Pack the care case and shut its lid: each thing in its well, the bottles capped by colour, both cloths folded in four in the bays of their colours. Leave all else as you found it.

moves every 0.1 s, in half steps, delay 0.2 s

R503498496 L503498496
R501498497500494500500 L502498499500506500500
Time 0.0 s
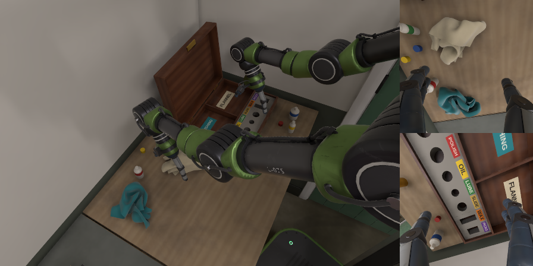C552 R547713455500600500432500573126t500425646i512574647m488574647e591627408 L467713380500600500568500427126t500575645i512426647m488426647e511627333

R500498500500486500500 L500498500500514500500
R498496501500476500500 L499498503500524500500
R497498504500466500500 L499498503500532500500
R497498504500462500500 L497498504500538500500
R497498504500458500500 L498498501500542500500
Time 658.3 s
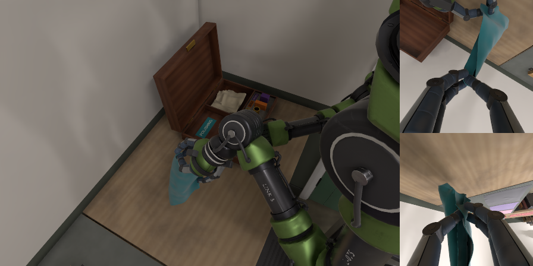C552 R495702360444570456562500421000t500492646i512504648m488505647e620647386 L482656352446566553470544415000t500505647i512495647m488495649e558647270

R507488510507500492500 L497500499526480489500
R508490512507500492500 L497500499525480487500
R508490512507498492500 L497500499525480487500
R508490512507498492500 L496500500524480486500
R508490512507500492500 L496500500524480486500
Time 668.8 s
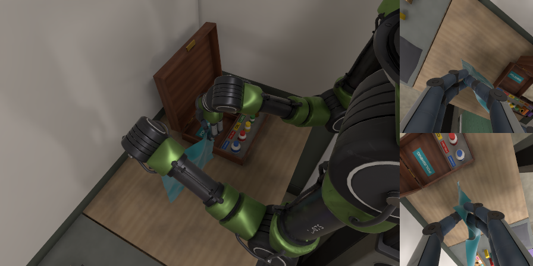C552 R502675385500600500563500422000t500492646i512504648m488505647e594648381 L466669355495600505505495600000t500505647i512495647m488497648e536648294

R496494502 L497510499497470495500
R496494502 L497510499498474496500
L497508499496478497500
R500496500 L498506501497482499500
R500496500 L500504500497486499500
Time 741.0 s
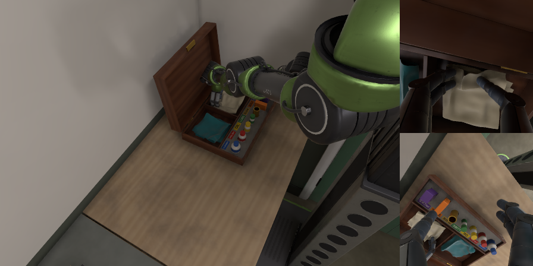C552 R576707450500600500534500406110t500436646i512563647m488563647e659654395 L514737482500600500537500593036t500527645i512474646m488474646e529630399

hold
hold
hold
L501494497502500499500e509544469
L501484497
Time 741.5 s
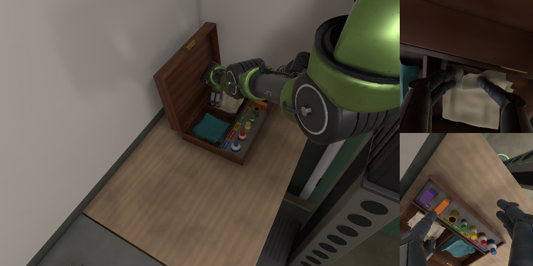C552 R576707450500600500534500406110t500436646i512563647m488563647e659654395 L514738482500600501537499593036t500527645i512474646m488474646e529632399

L500474496504500498500t500500501
L500468496
L500468496504500498500
L501470497504500498500t500500499
L501480497t500500499
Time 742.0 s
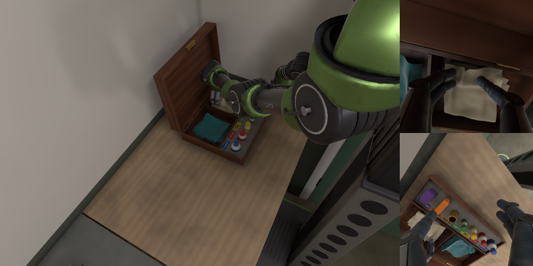C552 R575707450500600500534500406110t500436646i512563647m488563647e659654395 L514734482501600502537497593036t500527646i512474646m488474646e532643390

L501490497
hold
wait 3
R501500497 L501500497
R501502497 L501502497
R501506497e498508501 L501504497e500508500
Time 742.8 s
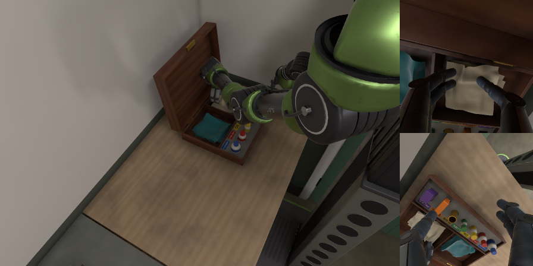C552 R576707450500600500534500406110t500436646i512563647m488563647e659654395 L514731482502600504537496593036t500527645i512474646m488474646e532646387

R501508497e498512501 L501506497e501512497
R501508497e498514501 L501508497e501514497
R501508497e500512500 L501508497e500512500
R501510497e500512500 L501508497e500510500
R501510497e500512500 L501510497e500510500
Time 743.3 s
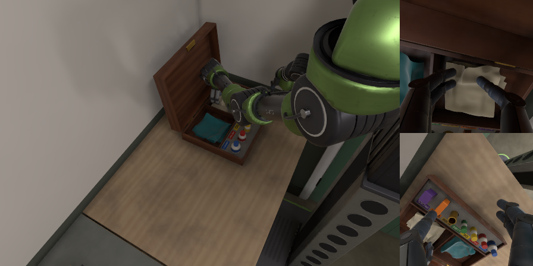C552 R576708450500600500534500406110t500436646i512563647m488563647e659656395 L514732482502600504537496593036t500527645i512474646m488474646e533648387

R501510497e498512501 L501510497e500510500
R501510497e498512501 L501510497e500510500
R501508497e498510501 L499508498e500510500
R501508497e498510501 L499506498e500508500
R501506497 L501504497e500506500
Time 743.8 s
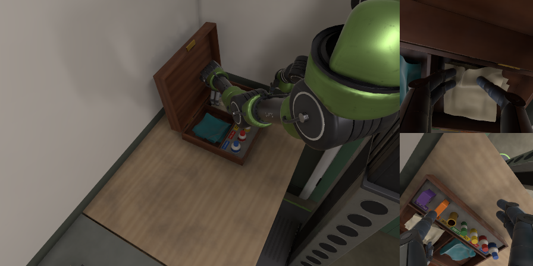C552 R576711450500600500534500406110t500436646i512563647m488563647e659658395 L514735482502600504537496593036t500527645i512474646m488474646e533650387

R501504497 L501504497e500504500
R501502497
hold
hold
hold
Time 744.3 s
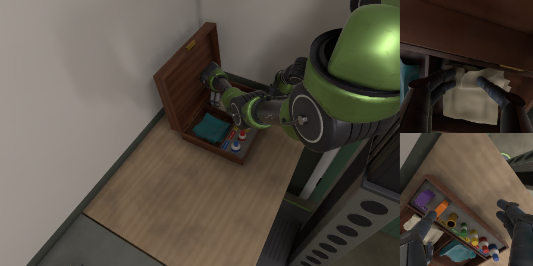C552 R576712450500600500534500406110t500436646i512563647m488563647e659660395 L514736482502600504537496593036t500527645i512474646m488474646e532652387

L501502497
L501508497
L501512497
L502514499
L502512499
hold
R499500498 Lm500500501
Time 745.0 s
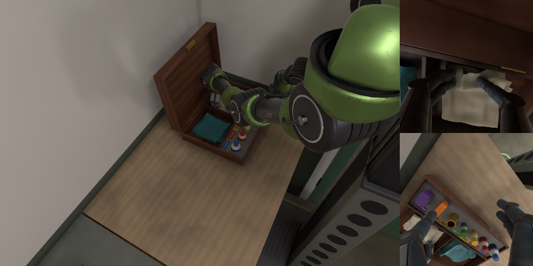C552 R576712450500600500534500406110t500436646i512563647m488563647e659660395 L514738482502600504537496593036t500527645i512474646m488474646e532650388

L500506496t500501501
Li500500501
hold
L502504495
Lm500499501
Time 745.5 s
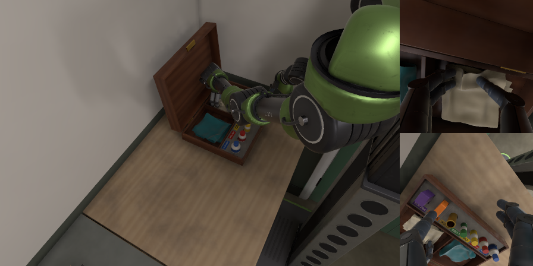C552 R576712450500600500534500406110t500436646i512563647m488563647e658660395 L514738482502600503537496593036t500527646i512474646m488474646e532649389

hold
hold
hold
L504506498500506500500t500506500i500495501m500494501
L507506501498510501500t500507500i500494501m500493501
L507506501498510501500t500507500m500492501
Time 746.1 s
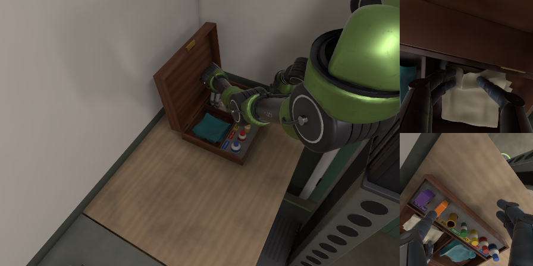C552 R576712450500600500534500406110t500436646i512563647m488563647e658660395 L514738482502600504537496593036t500527646i512474647m488474647e532650388

L504506498498506501500t500505500i500495500m500493500
hold
L502506495m500495500
Lt500501500i500499500m500499500
Lt500496500i500503500m500505500
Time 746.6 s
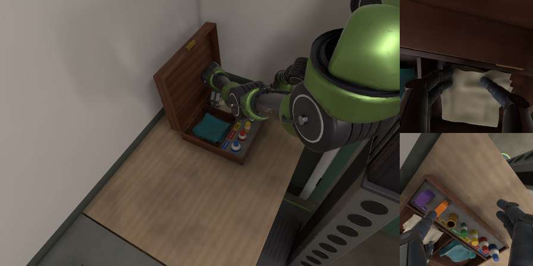C552 R576712450500600500534500406110t500436646i512563647m488563647e658660395 L515738483501600502541498591049t500534646i512469647m488468647e531646391

Lt500492498i500506499m500508499
Li500506499
Lt500494499i500505499m500506499
Lt500497500i500503500m500503500
Lm500503500
hold
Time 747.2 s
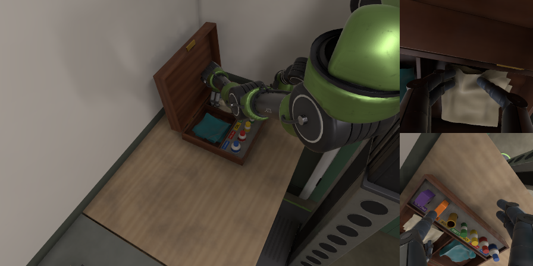C552 R575712450500600500534500406110t500436646i512563647m488563647e658660395 L515738483501600502541497591037t500528644i512473645m488473646e531646392

Lt500500501i500501501m500501500
hold
L503504496500504500500t500501501i500500501
L506504499500510500500t500504501i500496501m500496501
L509504500500514500500t500508501i500492501m500492501
Lt500510501i500490501m500490501
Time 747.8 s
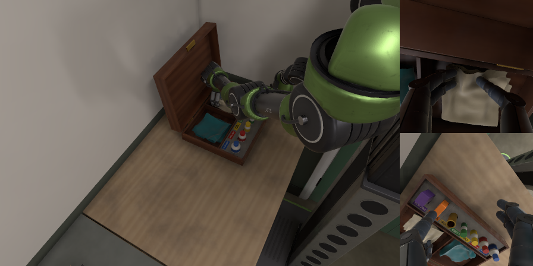C552 R575712450500600500534500406110t500436646i512563647m488563647e658660395 L515738483501600502541497591034t500526645i512475646m488475646e531646392

Lt500509500i500491500m500491500
Lt500507500i500492500m500492500
Lt500505500i500492501
Lt500504500i500493501m500494500
Lt500504500
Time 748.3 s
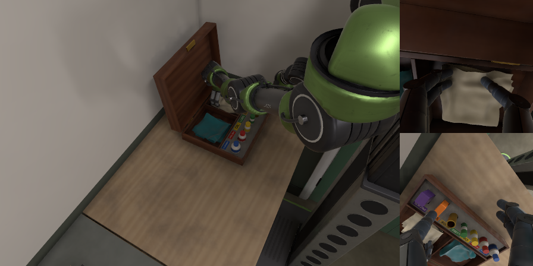C552 R576712450500600500534500406110t500436646i512563647m488563647e658660395 L516738484501600502547497588051t500535645i512467646m488467646e531643394

Li500494501m500496501
hold
Lt500499500i500499501m500500501
L501500493502502499500t500495500i500503500m500504500
L502490495t500492499i500506499m500506499
L504474494
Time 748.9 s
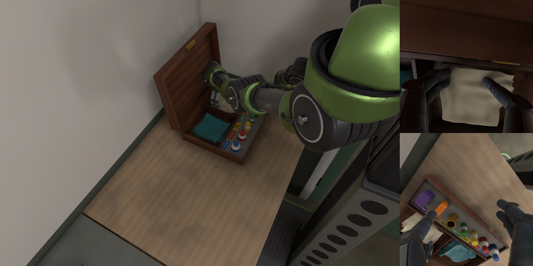C552 R576712450500600500534500406110t500436646i512563647m488563647e659660395 L516738484501600502547498588057t500538645i512465646m488463647e531643395

L504454496500500500500i500504500m500504500
L508442494t500504501i500496501m500498501
L510438493t500506501i500494501m500496501
L513438489498500501500
L513438489
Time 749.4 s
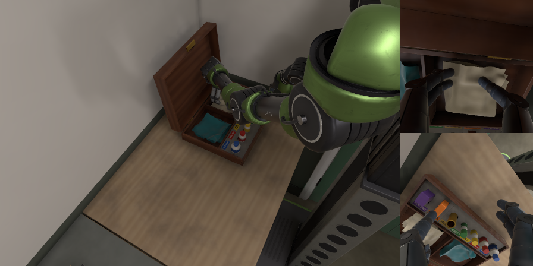C552 R575712450500600500534500406110t500436646i512563647m488563647e659660395 L516733484501600503548497588044t500530644i512471646m488468646e533650388

L514440488496498500500
L511444490
L510452493
L508462494
L506474495
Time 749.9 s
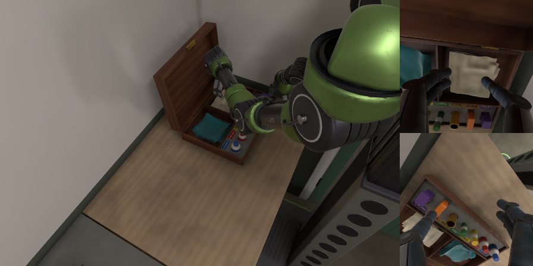C552 R575712450500600500534500406110t500436646i512563647m488563647e659660395 L519719482501600501547499588054t500536645i512465646m488465647e535655384

L504486494
hold
L501496497
hold
hold
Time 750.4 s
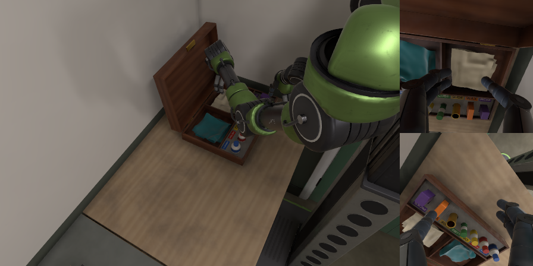C552 R575712450500600500534500406110t500436646i512563647m488563647e658660395 L520713481501600501547499588054t500536645i512465646m488465647e536656383

R504500498500502500500 L504496494501508506500t500507500i500493500m500493500
R508500498502506499500 L505494488503514510500t500512500i500488500m500488500
R513500500502508499500 L510490484504524516500
R516500501502510499500 L511486481505528520500
R517500503503512501500 L515482481506532521500
R517500503503512501500 L514482479506534521500
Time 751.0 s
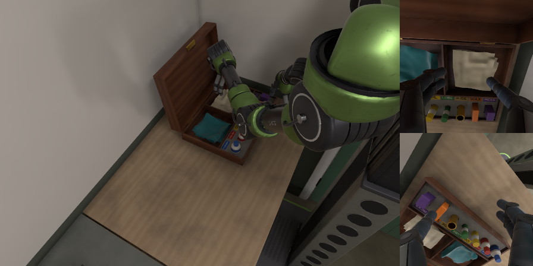C552 R577712451500600500531500405110t500436646i512563647m488563647e659659395 L521712480495600502555501583075t500547645i512455646m488454647e537657381

R519500502502512499500 L514480479506534521500
R519502502502512499500 L513480478506534521500
R519502502502514499500 L515478477506534521500
R517500503502514499500 L517478476506534521500
R517500503502512499500 L516474474506534521500
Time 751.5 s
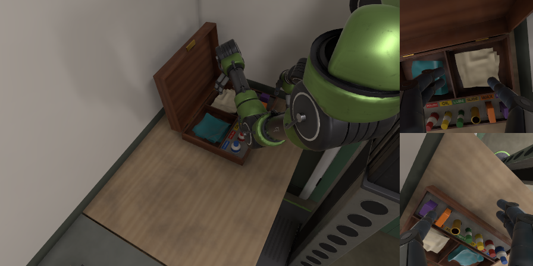C552 R581713452500600501522501402110t500436646i512563647m488563647e660658392 L523709476480597511574508567078t500548645i512453646m488453647e541662376

R517500503502512499500 L518472473504534522500
R519500502504512498500 L518472473505536524500
R519500502504512498500 L520470472505536524500
R519500502502512499500 L519470470506536521500
R517500503502512499500 L521468470506534521500
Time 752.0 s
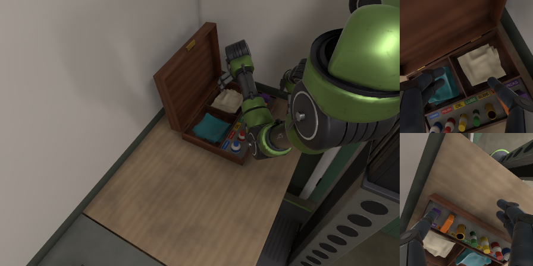C552 R584713453501600503513502401110t500436646i512563647m488563647e660657389 L526704472469593521586518549078t500548645i512453646m488453647e545667369

R517500503503512501500 L521468467506534521500
R517500503504512500500 L521468467506534521500
R519500502502514499500 L520466468506534521500
R519500502502514499500 L517464471506534521500
R519502502502512499500 L513462476506534521500
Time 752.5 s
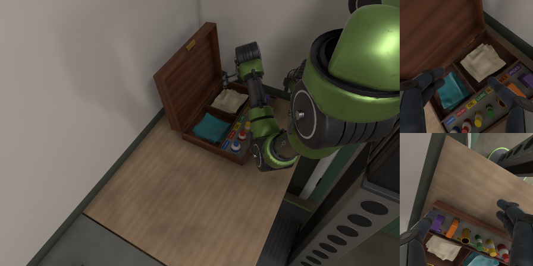C552 R588713454501600505503505400110t500436646i512563647m488563647e660655386 L531696465461585536592532524078t500548645i512453646m488453647e548671361

R517502503502512499500 L504458482507534523500
R517502503502512499500 L499458489509534522500
R515500504502512499500 L494456496509532522500
R515500504502512499500 L487452504512532523500
R513500503502510499500 L482450509512532523500
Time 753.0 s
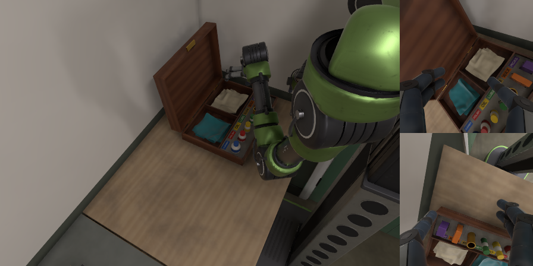C552 R592714455502600505494505400110t500436646i512563647m488563647e658655383 L532687462459575552588547502078t500548645i512453646m488453647e550673355

R512500501502508499500 L478450513512532523500
R509500500502506499500 L475448517513532525500
L470448521513530525500
L467444523513530525500
L463444525513530525500
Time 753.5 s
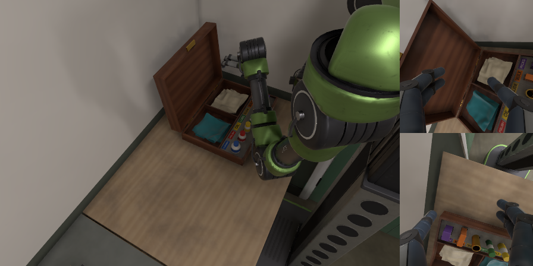C552 R595714455503600506487506401110t500436646i512563647m488563647e657654381 L528676465461563568577562487078t500548645i512453646m488453647e549673355

L462444526512530528500
L462442526512530528500
L461442524512528528500
L461444520512528528500
L460444518510528529500
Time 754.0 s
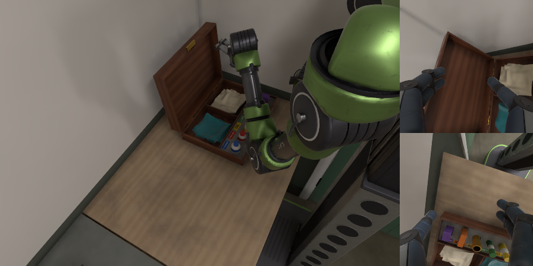C552 R595714456503600506487507401110t500436646i512563647m488563647e657654381 L520664471468549581559577477078t500548645i512453646m488453647e545671360

L461446515510528529500
L462446514507526528500
L462448510507526528500
L466450508507526528500
L477466503505518520500
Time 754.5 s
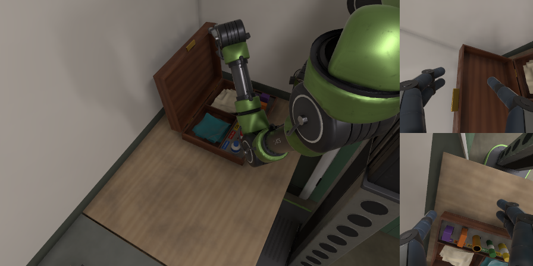C552 R595714456503600506487507401110t500436646i512563647m488563647e657654381 L512652476477537590536589473078t500548645i512453646m488453647e540668365

L489482501
hold
hold
hold
L490482498501510511500
L477468498504518521500
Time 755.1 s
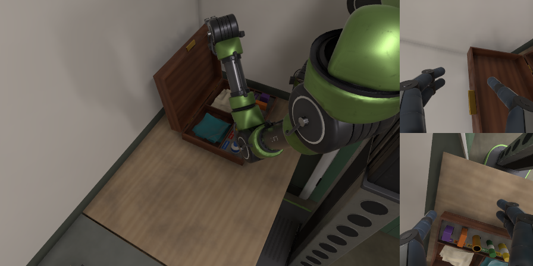C552 R595714456503600506487507401110t500436646i512563647m488563647e657654381 L508646477482532593523593472078t500548645i512453646m488453647e537666367

L466456499504524530500
L465454497504526530500
L466454495502526530500
L467456492502526530500
L466458490501526533500
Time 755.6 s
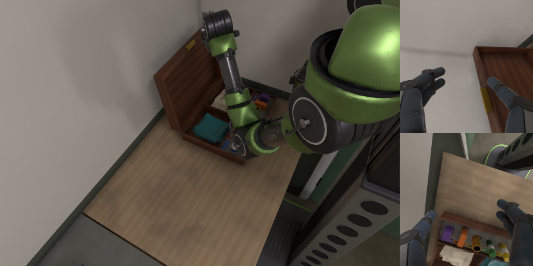C552 R595714456503600506487507401110t500436646i512563647m488563647e657654381 L503640478490528595506596472078t500548645i512453646m488453647e534664370

L466462490501526533500
L468464489498526532500
L471470487497526530500
L474474488496526531500
L475480490496526531500
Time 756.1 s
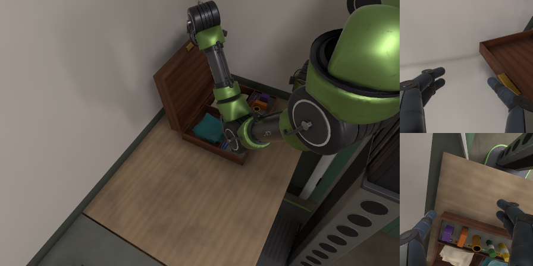C552 R595714456503600506487507401110t500436646i512563647m488563647e657654381 L497632477501527596481595474078t500548645i512453646m488453647e527661373

L478482491496528531500
L480486492496528531500
L481492494493528530500
L485496496490528530500
L489502501490528530500
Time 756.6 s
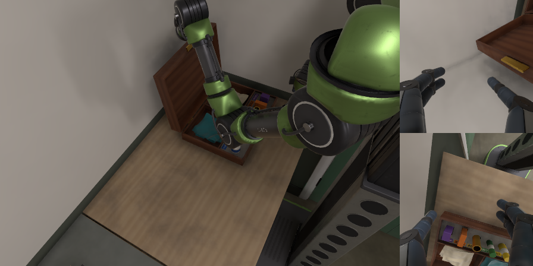C552 R595714456503600506487507401110t500436646i512563647m488563647e657654381 L491627475514532594454586478078t500548645i512453646m488453647e522657375

L491506504489528528500
L495512507489528528500
L496516511488528526500
L501520511488528526500
L502524513487530524500
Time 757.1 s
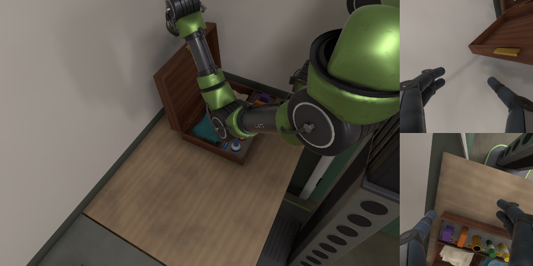C552 R595714456503600506487507401110t500436646i512563647m488563647e657654381 L488628476527544586431571486078t500548645i512453646m488453647e518653379

L502526513487530524500
L502526513487530524500
L501526511487528524500
L500524509487528524500
L496524506487530524500
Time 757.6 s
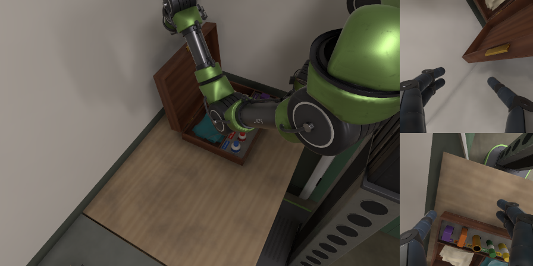C552 R595714456503600506487507401110t500436646i512563647m488563647e657654381 L488634478536557574417555497078t500548645i512453646m488453647e517649382

L496526504487530524500
L495526503487530524500
L495526503487530524500
L493526504486530525500
L492526502486530525500
